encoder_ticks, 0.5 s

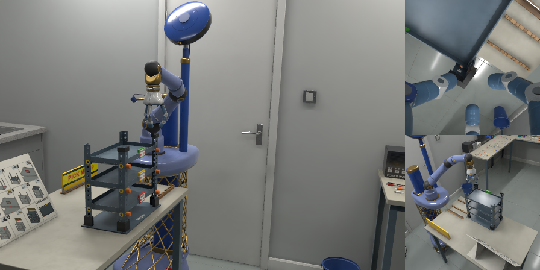R joints -63 52 -95 62 62 108 172, 523 234 390, 6 6 -100, -100 -6 -6, 42, tips 0 -29 146, 25 15 146, -25 15 147. Torso joints 588. Base. Camera 2270 1067 738, -93 -32 -20, -33 94 3
1329,2642,965,2748,2748,3275,4002,42,0,-29,146,25,15,146,-25,15,147,588,0,0,2048

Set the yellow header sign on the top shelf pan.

1277,2636,917,2833,2717,3262,3893,42,0,-29,146,24,14,146,-25,15,147,588,0,0,2048
